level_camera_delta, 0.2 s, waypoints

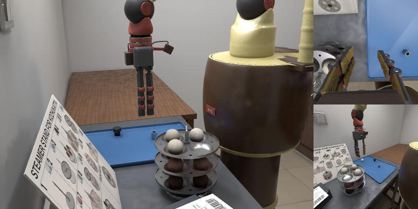R -45 289 873, 1 100 0, -23 0 97, 54. Camera 490, -1 31 95, 100 2 0

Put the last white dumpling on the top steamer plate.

R453518524501500501500
